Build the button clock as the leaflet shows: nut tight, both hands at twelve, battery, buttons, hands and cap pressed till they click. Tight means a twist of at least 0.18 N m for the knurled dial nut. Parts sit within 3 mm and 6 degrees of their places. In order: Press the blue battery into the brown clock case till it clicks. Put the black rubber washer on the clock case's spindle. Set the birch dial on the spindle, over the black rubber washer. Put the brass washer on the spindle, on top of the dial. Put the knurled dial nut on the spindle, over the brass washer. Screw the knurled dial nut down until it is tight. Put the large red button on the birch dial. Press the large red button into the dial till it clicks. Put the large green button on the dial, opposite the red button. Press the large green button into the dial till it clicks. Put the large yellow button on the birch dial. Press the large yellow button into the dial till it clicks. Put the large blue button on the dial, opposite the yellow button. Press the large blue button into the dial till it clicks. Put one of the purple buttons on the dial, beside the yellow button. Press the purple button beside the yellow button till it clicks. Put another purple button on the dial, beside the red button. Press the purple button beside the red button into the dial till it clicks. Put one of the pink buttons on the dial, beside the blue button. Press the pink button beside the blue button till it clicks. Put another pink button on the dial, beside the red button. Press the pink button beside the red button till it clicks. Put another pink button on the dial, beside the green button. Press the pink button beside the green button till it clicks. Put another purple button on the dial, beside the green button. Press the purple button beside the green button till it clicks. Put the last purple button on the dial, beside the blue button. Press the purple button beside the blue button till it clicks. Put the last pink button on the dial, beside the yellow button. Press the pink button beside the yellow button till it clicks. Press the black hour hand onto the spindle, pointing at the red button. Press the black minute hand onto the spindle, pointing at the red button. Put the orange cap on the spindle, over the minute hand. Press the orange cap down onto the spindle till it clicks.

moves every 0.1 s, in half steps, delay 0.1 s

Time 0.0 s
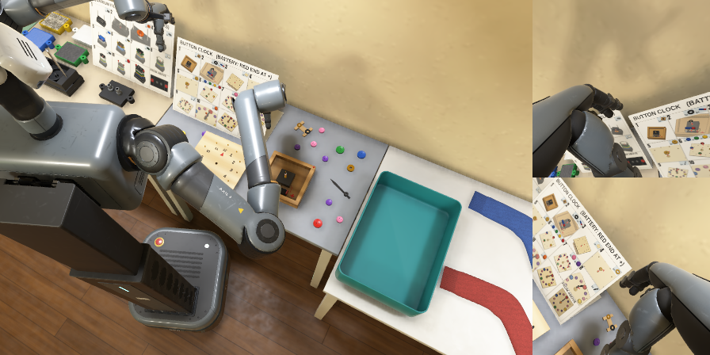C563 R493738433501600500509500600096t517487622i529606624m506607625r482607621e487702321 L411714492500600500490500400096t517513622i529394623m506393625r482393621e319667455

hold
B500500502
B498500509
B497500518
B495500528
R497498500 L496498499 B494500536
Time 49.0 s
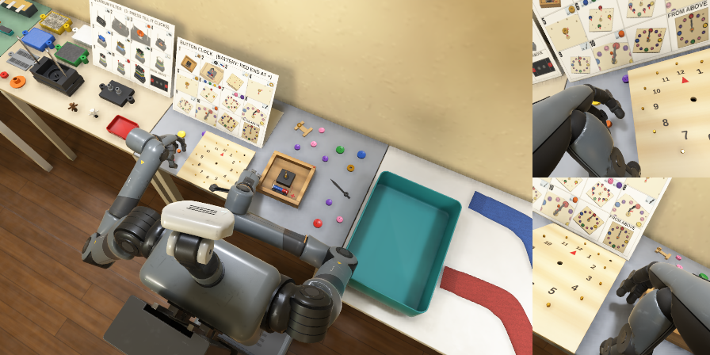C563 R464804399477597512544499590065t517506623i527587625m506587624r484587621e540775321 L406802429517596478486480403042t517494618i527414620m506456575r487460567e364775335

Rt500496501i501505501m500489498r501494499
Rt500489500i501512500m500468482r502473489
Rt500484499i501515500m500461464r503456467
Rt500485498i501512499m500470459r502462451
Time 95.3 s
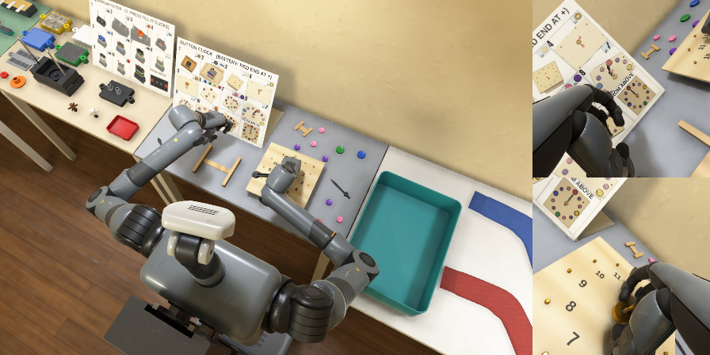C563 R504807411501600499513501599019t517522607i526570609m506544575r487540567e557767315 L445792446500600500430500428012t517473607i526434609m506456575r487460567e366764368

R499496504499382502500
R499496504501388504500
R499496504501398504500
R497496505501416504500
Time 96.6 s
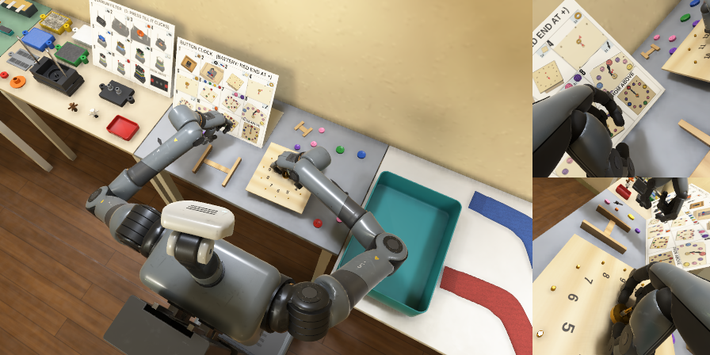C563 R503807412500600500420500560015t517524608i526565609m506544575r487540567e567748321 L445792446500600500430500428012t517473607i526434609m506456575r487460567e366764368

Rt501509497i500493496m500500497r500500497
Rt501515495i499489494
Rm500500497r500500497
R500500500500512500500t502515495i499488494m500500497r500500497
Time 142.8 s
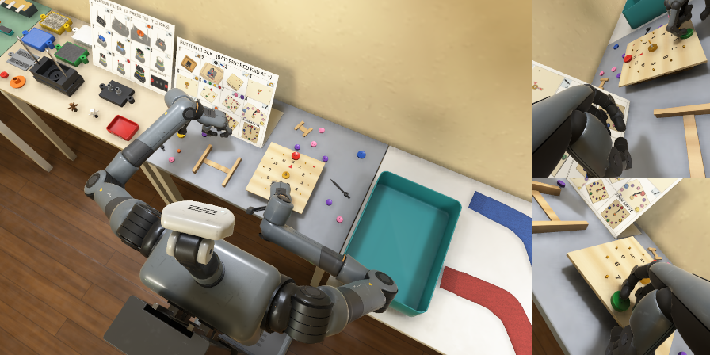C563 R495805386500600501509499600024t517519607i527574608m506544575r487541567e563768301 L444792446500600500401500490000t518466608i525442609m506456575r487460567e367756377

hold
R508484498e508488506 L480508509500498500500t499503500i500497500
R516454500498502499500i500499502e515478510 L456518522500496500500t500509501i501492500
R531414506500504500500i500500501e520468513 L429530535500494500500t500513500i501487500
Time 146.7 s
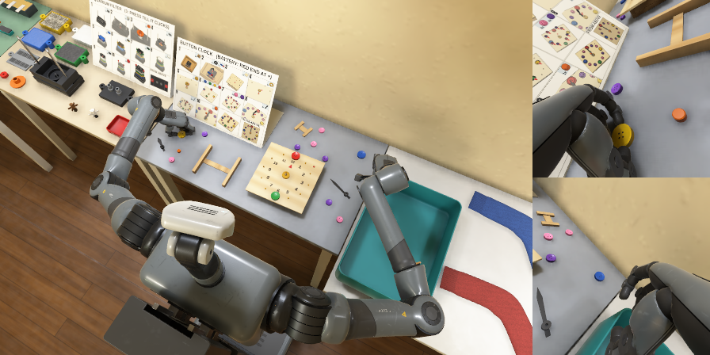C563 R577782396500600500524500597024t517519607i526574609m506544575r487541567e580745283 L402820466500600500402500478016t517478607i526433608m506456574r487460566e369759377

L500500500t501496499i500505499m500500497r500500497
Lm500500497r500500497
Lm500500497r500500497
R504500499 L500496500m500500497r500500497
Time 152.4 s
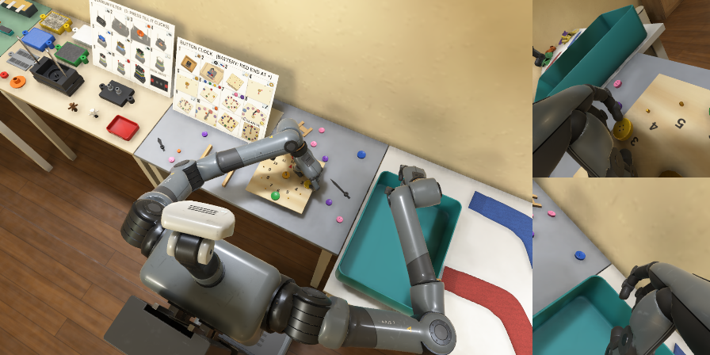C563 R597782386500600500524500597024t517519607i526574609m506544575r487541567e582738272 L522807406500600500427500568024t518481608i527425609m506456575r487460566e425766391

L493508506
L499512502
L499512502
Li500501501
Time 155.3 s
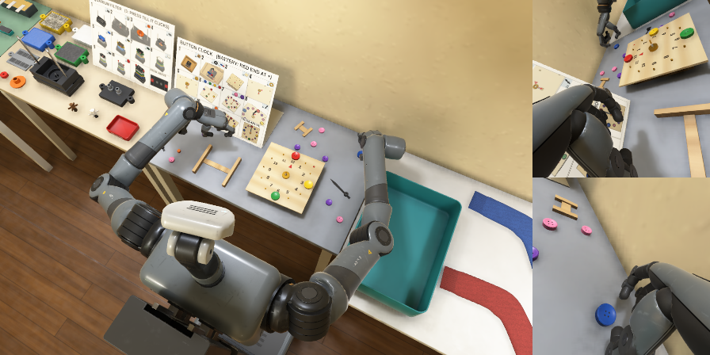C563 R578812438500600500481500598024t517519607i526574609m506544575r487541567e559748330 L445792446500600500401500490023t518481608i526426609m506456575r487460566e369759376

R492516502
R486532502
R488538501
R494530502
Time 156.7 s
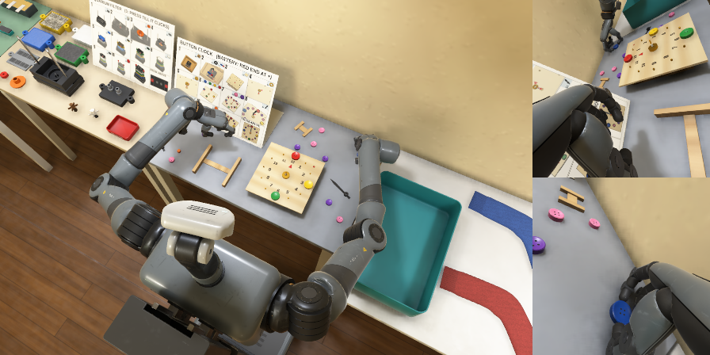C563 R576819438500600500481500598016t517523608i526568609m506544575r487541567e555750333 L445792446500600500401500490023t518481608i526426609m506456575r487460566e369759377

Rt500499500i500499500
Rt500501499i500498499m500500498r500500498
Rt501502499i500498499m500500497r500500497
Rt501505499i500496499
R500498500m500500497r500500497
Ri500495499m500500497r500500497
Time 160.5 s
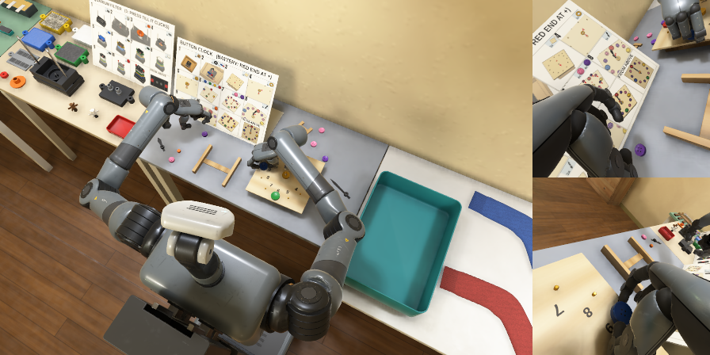C563 R483807421500600500401500513015t517525607i526567609m506545563r486543557e542754339 L423792459500600500410500457023t518481608i526426609m506456575r487460566e363758371

Rt501502499
Rt500501500i500498500
Rt500499500i500501500
Rt500498500
Rt500498500i500502500
Rt500497500i500502500
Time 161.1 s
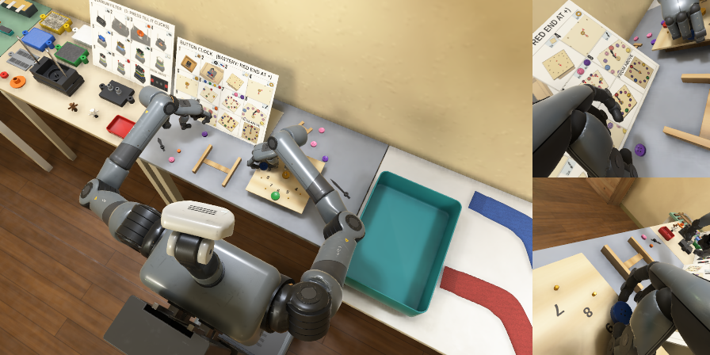C563 R483807421500600500401500513018t517523607i526569609m506545563r486543557e542754339 L423792459500600500410500457023t518481608i526426609m506456575r487460566e363758371

Rt500494501i501506500m500500502r500499502
Rt500496500m500499506r500499505
Ri500503500m500498507r500499505
Rm500499507r500499506
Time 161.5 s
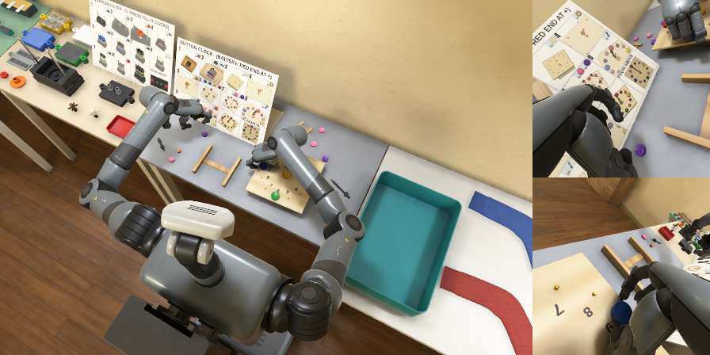C563 R483807421500600500401500513024t517518608i526574609m506544568r487541561e542754339 L423792459500600500410500457023t518481608i526426609m506456575r487460566e363758371

R500498500m500500506r500499505
R500488500r500499504
R502480501
R517484502m500500501r500500501
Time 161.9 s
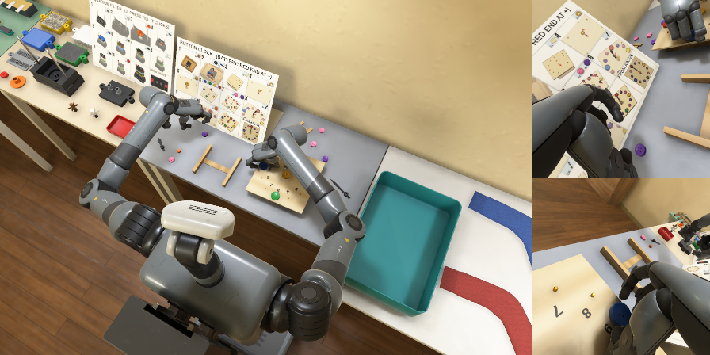C563 R483805421500600500401500513024t517518608i526574609m506544574r487540566e543753339 L423792459500600500410500457023t518481608i526426609m506456575r487460566e363758371

R530494503m500500501r500500501
R528502503
R519506501
R508508500
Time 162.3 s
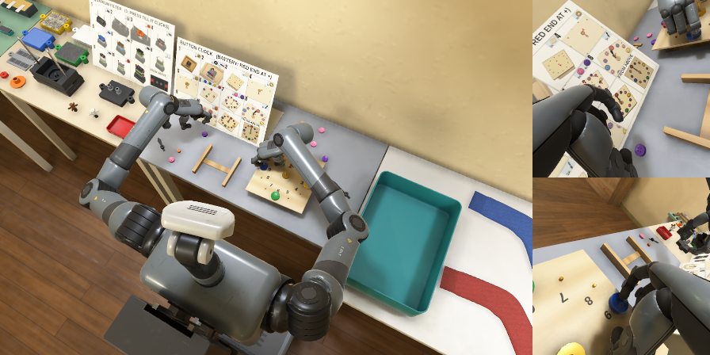C563 R488805422500600500401500513024t517518608i526574609m506544575r487540567e545753339 L423792459500600500410500457023t518481608i526426609m506456575r487460566e363758371

R504512499
R502512499
hold
hold
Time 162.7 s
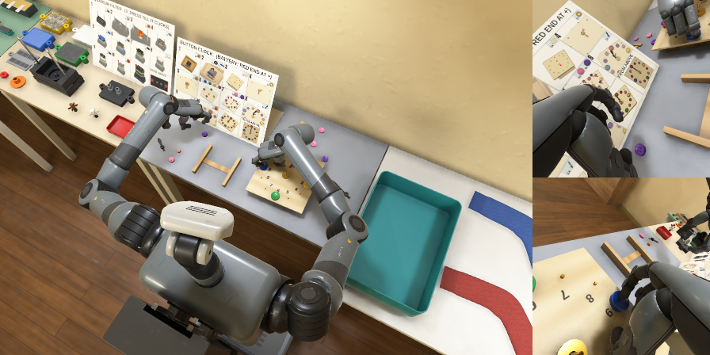C563 R488805422499600500401499513024t517518608i526574608m506544575r487540567e544753339 L423792459500600500410500457023t518481608i526426609m506456575r487460566e363758371

R504482499499504498500t501503500i500498501
R511458495499512498500t501502500
R541448475500526500500t501509498i499492497m500500498r500500498
R576456451500540500500t501515496i499487495m500500497r500500497e590504425
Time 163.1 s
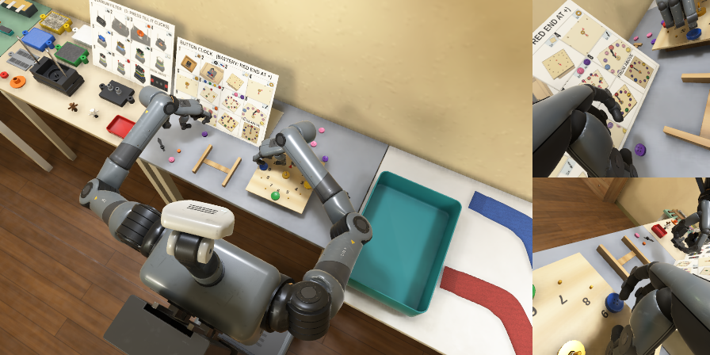C563 R492799420500600500403500523020t518522607i526571608m506544575r487540566e551753335 L422793459500600500410500457023t518481608i526426609m506456575r487460566e363758371

R601474436500548500500t500500501i500500501m500500501r500500501e595508398
R610492432500550500500t500501501i500498501m500500499r500501500e583510385
R612500431501550502500t499493502i500506503m500500502r500500502
R612500431498550501500i500503501
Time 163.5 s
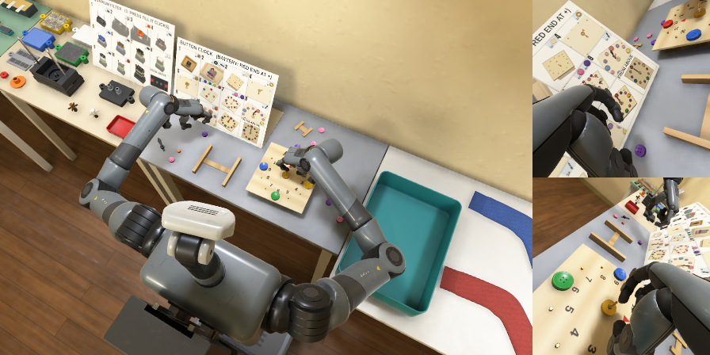C563 R516795406500600501418499557013t518526607i526566608m506544573r487541566e569754310 L423792459500600500410500457023t518481608i526426609m506456575r487460566e363758371

R612502431498550501500
R609510434500552500500t500498500
R590542443500554500500
R563572458500554500500
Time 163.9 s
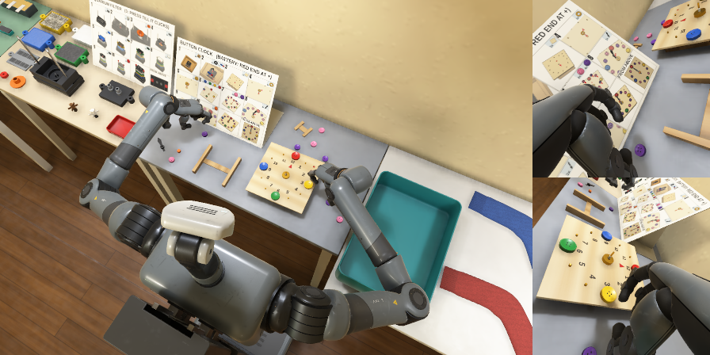C563 R539799392500600501447499585018t517523607i526570609m506544575r487540567e576753286 L423792458500600500410500457023t518481608i526426609m506456575r487460566e363758371

R534576479498542499500
R509560494498526499500
R498532501499512498500
R500512500
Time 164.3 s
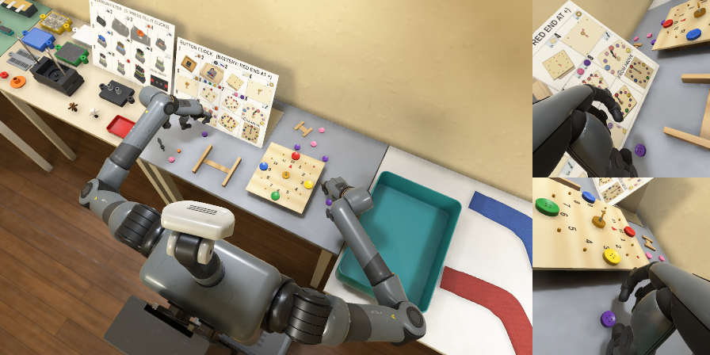C563 R543811389500600500468500595018t517523607i526570609m506544575r487540567e573759279 L423792459500600500410500457023t518481608i526426609m506456575r487460566e363758371

hold
hold
R497516503
R497532503
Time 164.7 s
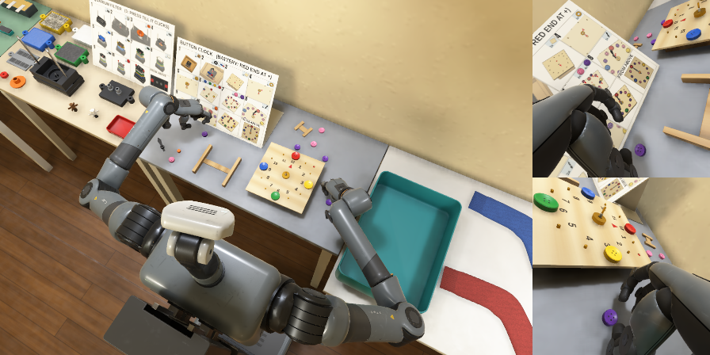C563 R543813390500600500468500595018t517523607i526570609m506544575r487540567e573760280 L423792459500600500410500457023t518481608i526426609m506456575r487460566e363758371

R498536501
R500528500
R500516500
hold
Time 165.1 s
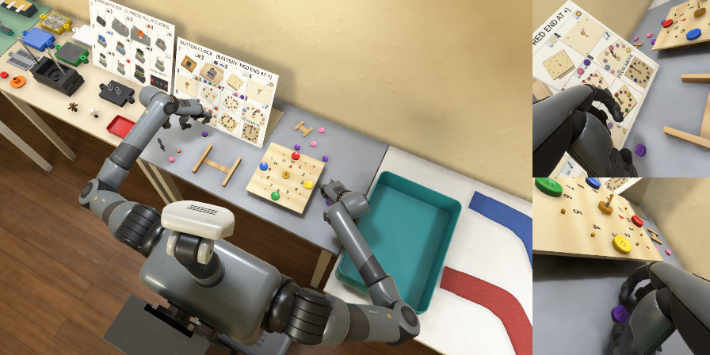C563 R543818390500600500468500595018t517523607i526569608m506544575r487540567e571762280 L423792459500600500410500457023t518481608i526426609m506456575r487460566e363758371

hold
Ri500501501
Rt500502501i500498501
Rt500505501i500496501
R499502498t500505500
Ri499495500
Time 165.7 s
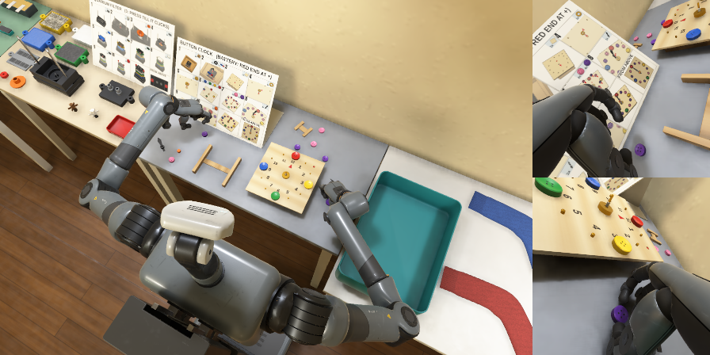C563 R543818390500600500468500595013t517526608i526566609m506544575r487540567e571762280 L423792459500600500410500457023t518481608i526426609m506456575r487460566e363758371

R502502499t500502500i499495500
Rt500502500i500495500
Rt500498500i500499500
Rt500500499i500499499m500500499r500500499
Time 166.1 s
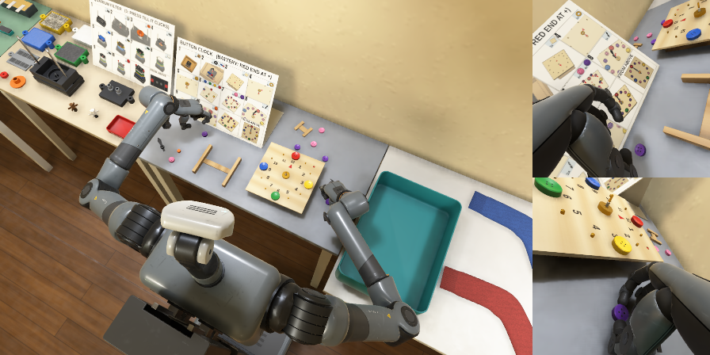C563 R543818390500600500468500595009t517527608i525563609m506544575r487540567e571762280 L423792459500600500410500457023t518481608i526426609m506456575r487460566e363758371

Rt501503498i500497498m500500497r500500497
R500500500
Rt501504499i500496499m500500497r500500497
Rm500500497r500500497
Rm500500497r500500497
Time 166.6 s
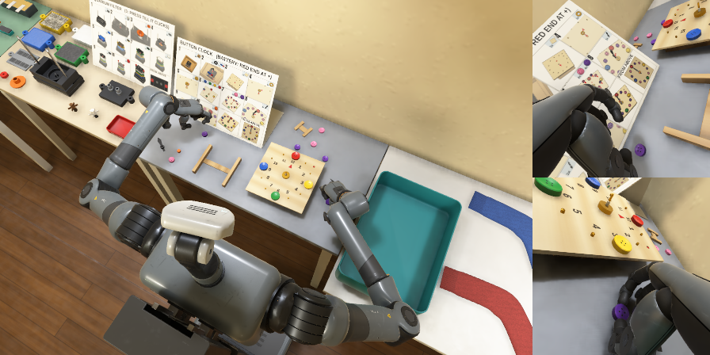C563 R543818390500600500468500595009t518528607i525562608m506544572r487540564e571762280 L423792459500600500410500457023t518481608i526426609m506456575r487460566e363758371

Rt500503499i499495498m500500497r500500497
Rm500500497r500500497
hold
Rm500500497r500501498
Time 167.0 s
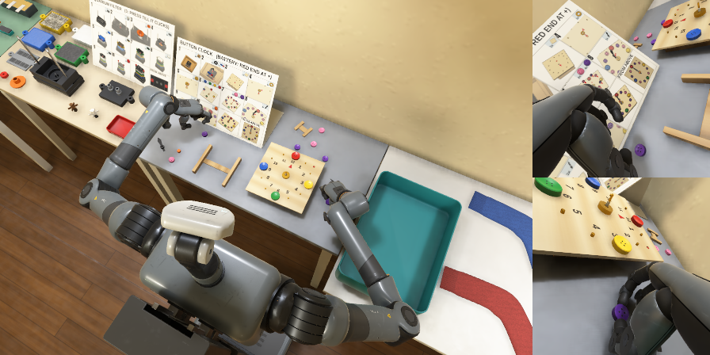C563 R543818390500600500468500595008t517528607i525562608m506544568r487540559e571762280 L423792459500600500410500457023t518481608i526426609m506456575r487460566e363758371

hold
hold
R494474500t501503499m500501498r500501498
R486446502
R467422507
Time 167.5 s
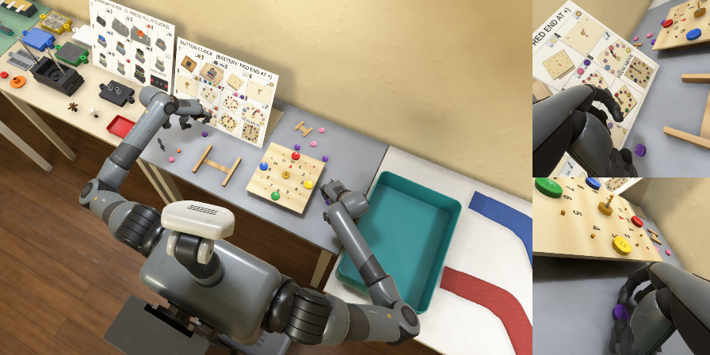C563 R542814390500600500468500595008t517528607i525562608m506544564r487542557e572761280 L423792459500600500410500457023t518481608i526426609m506456575r487460566e363758371

R440414510
R408442514
R392482514
R412512513
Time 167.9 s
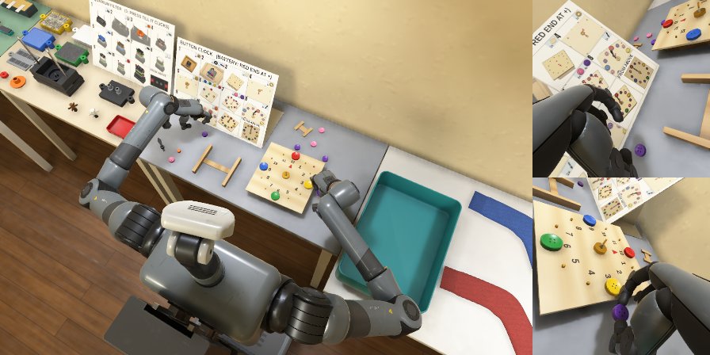C563 R527801392500600500468500595009t517528607i525562608m506545564r487542556e570763288 L423792459500600500410500457023t518481608i526426609m506456575r487460566e363758371

R444524508
R474518503
hold
hold
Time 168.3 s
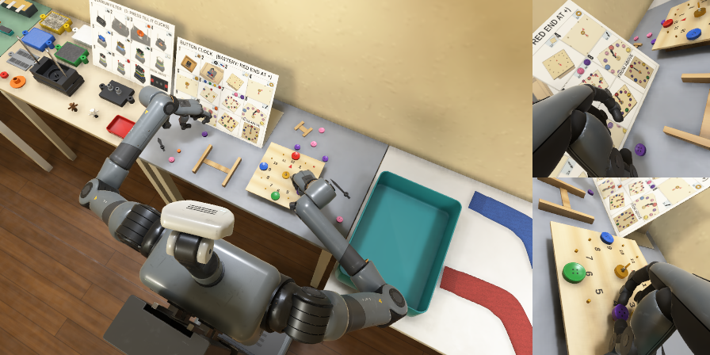C563 R516804394501600500468501595009t517528607i525562608m506545564r487542556e567767292 L423792459500600500410500457023t518481608i526426609m506456575r487460566e363758371

hold
R504506501
R508514500
R506516498
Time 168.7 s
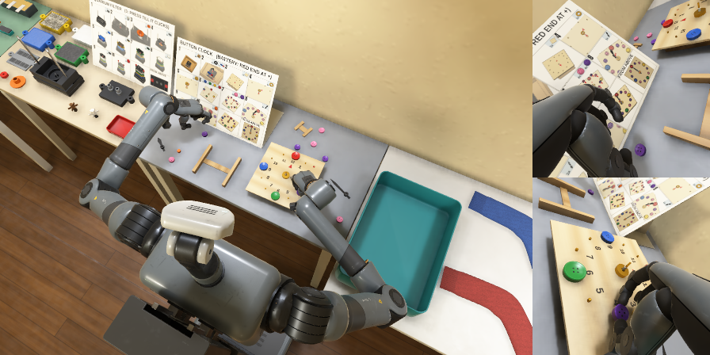C563 R517805394500600500468500595009t517528607i525562608m506545564r487542556e567767291 L423792459500600500410500457023t518481608i526426609m506456575r487460566e363758371

R502514499
hold
hold
hold
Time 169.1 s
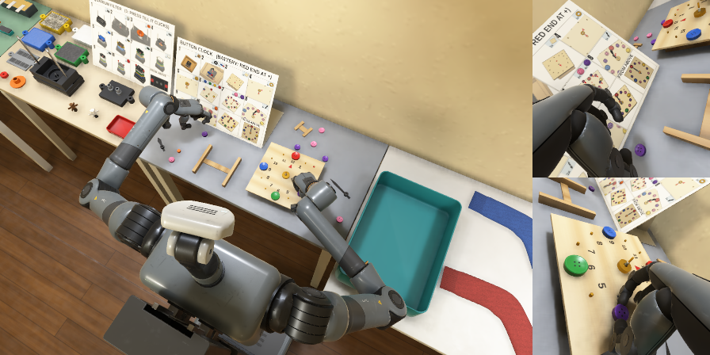C563 R517807394500600500468500595009t517528607i525562608m506545564r487542556e566768290 L423792459500600500410500457023t518481608i526426609m506456575r487460566e363758371

Rt501502499i500498499
Rt501500500i500499500
Rt500499500i500501500
Rt500498500i500501500
Rt499497500i500502500
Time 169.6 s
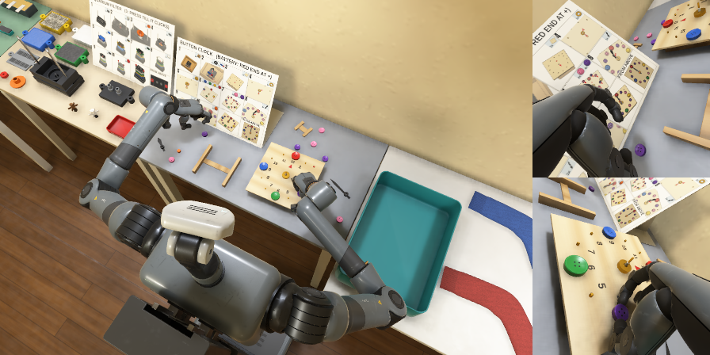C563 R517807394500600500468500595010t517528608i525563609m506545564r487542556e566768290 L423792459500600500410500457023t518481608i526426609m506456575r487460566e363758371

Rt500497500i500503500
Rt500495500i501506500m500499504r500499504
Rt500497500m500499507r500498506
Rm500498507r500498506
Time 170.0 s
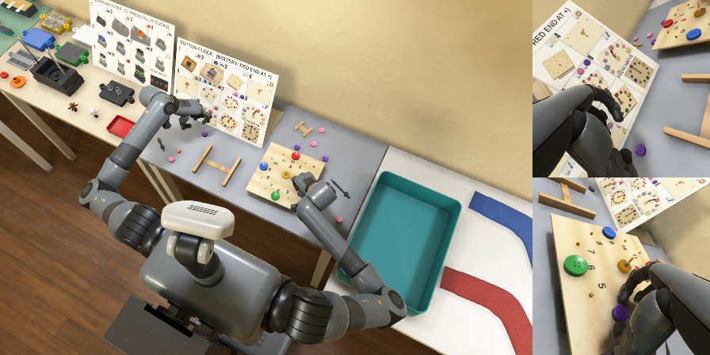C563 R517807394500600500468500595017t517523607i526568609m506544566r487541558e566768290 L423792459500600500410500457023t518481608i526426609m506456575r487460566e363758371

Rm500500506r500499506
R502496499m500500504r500500505
R500486500m500501503
R502482493
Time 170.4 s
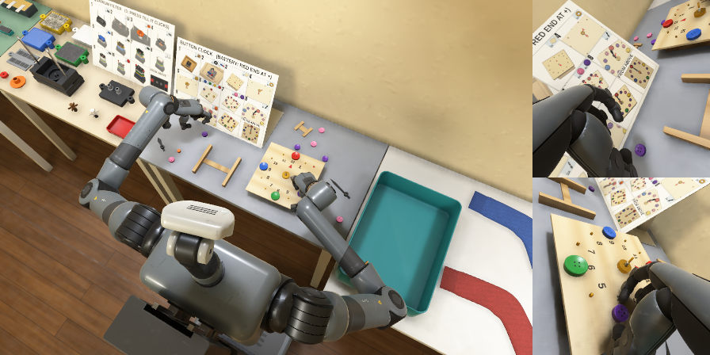C563 R517807394500600500468500595018t517522607i526570609m506543573r487540566e567767291 L423792459500600500410500457023t518481608i526426609m506456575r487460566e363758371

R509488479
R512496474m500500501
R509504481
R504508491
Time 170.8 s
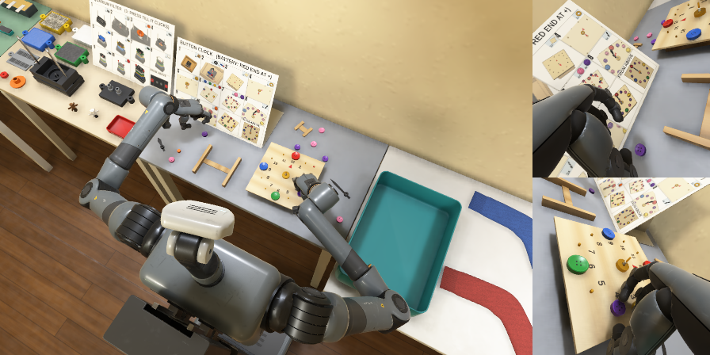C563 R519804390500600500468500595018t517522607i526570609m506544575r487540566e568766286 L423792459500600500410500457023t518481608i526426609m506456575r487460566e363758371

R501512498
R502512499
R501510498
hold
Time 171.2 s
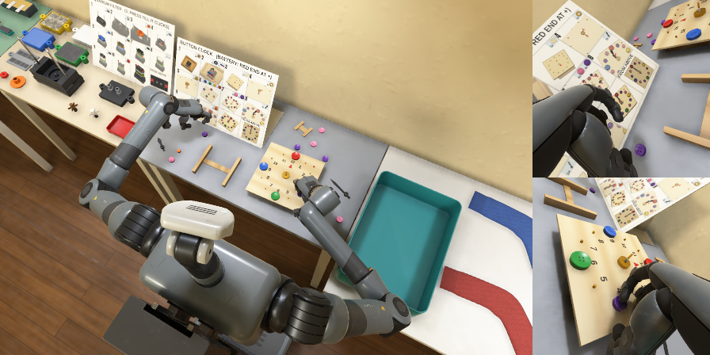C563 R519806389500600500468500595018t517522607i526570608m506544575r487540567e568766286 L423792459500600500410500457023t518481608i526426609m506456575r487460566e363758371

Ri500501502
hold
R504498501498498501500
R508478508498496501500i500501502
R519470534500490500500
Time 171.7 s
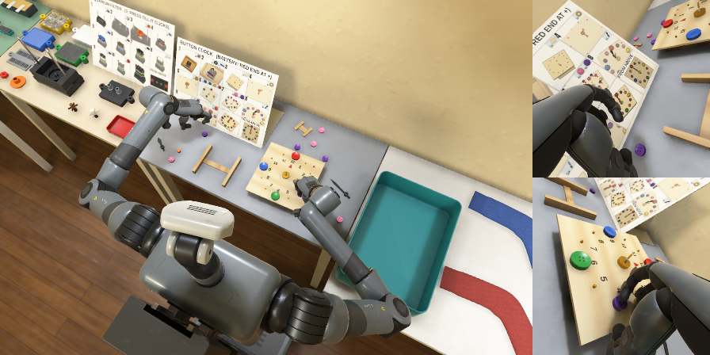C563 R520805389500600500467500594019t517522607i526571609m506544575r487540567e569765286 L423792459500600500410500457023t518481608i526426609m506456575r487460566e363758371

R536476567500480500500
R551488592500472500500i500499499
R559498604500468500500
R559506606500468500500
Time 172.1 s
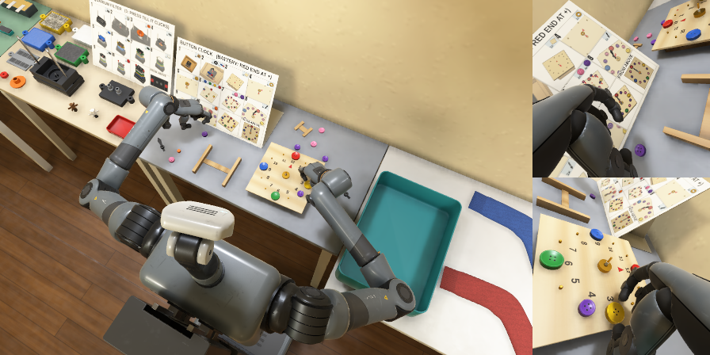C563 R528801405500600500452500587019t517522607i526570609m506544575r487540567e570758302 L423792459500600500410500457023t518481608i526426609m506456575r487460566e363758371

R562508608502468499500
R555514597502470499500
R543524584501472498500
R530532568501476498500
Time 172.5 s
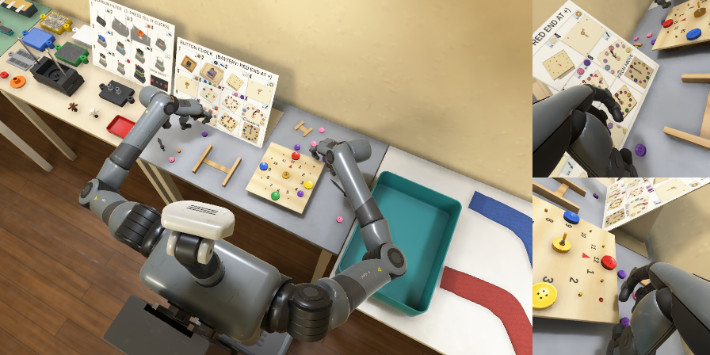C563 R538803424499600499434500575018t517522607i526570609m506544575r487540567e565753319 L423792459500600500410500457023t518481608i526426609m506456575r487460566e363758371

R518538543501482498500
R507536519501486498500
R503522505
hold
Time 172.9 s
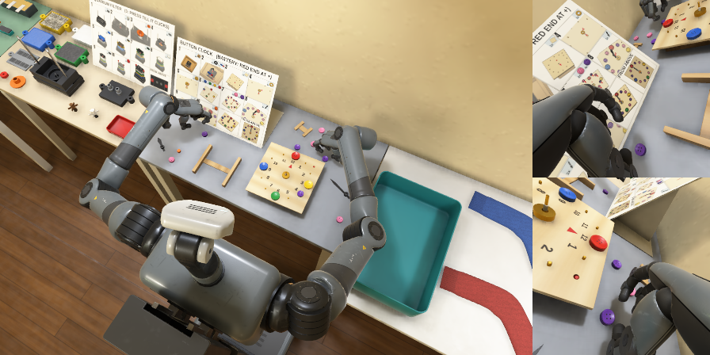C563 R542811435500600500423500564018t517522607i526570609m506544575r487540567e554749334 L423792459500600500410500457023t518481608i526426609m506456575r487460566e363758371

R500500500500500500500
hold
hold
R496518499
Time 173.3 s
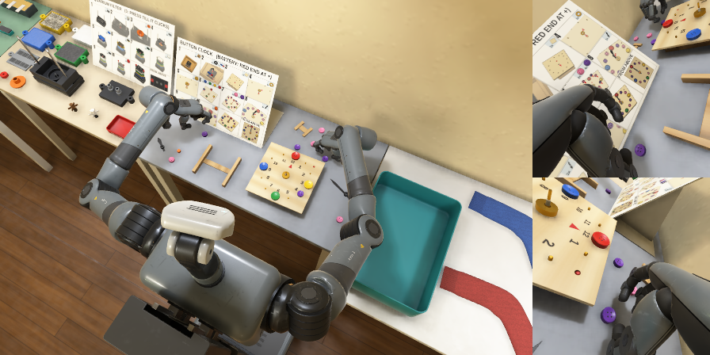C563 R542812435500600500422500563018t517522607i526570609m506544575r487540567e553749335 L423792459500600500410500457023t518481608i526426609m506456575r487460566e363758371

R491534496
R491536498
R496528499
R498516501
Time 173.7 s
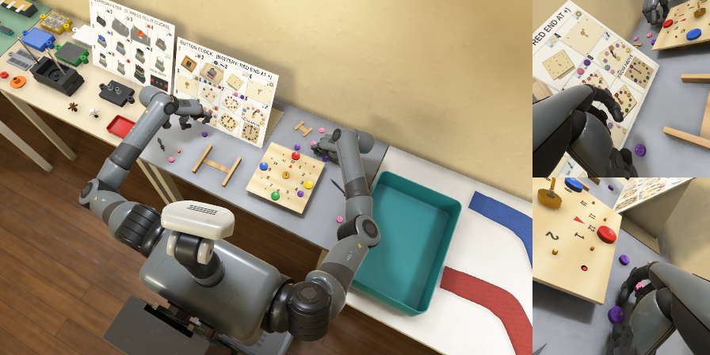C563 R541817435500600500422500563018t517522607i526570609m506544575r487540567e551750336 L423792459500600500410500457023t518481608i526426609m506456575r487460566e363758371

hold
Rt501500500
Ri500501501
Rt501503500i500498501
Rt500505500i500496501
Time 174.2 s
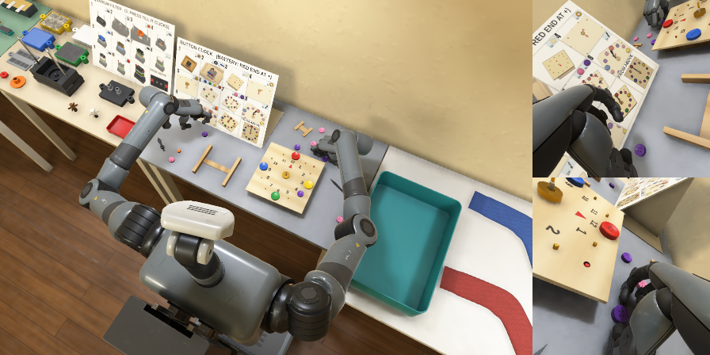C563 R540819435500600500423500563018t517522607i526569608m506544575r487540567e550751336 L423792459500600500410500457023t518481608i526426609m506456575r487460566e363758371

R501502498
Ri500495500
Rt500502500i500495500
Ri500495500
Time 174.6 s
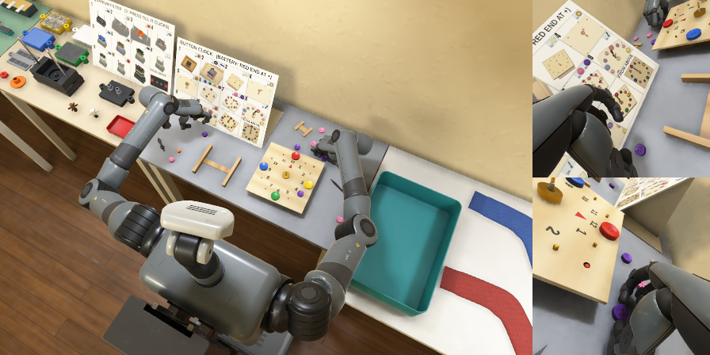C563 R540819435500600500422500563011t517527607i526565609m506544575r487540567e550751336 L423792459500600500410500457023t518481608i526426609m506456575r487460566e363758371

Rt500498500i500500501
R502502499t500500499i500499499m500500499r500500499
Rt501503498i500498498m500500497r500500497
hold
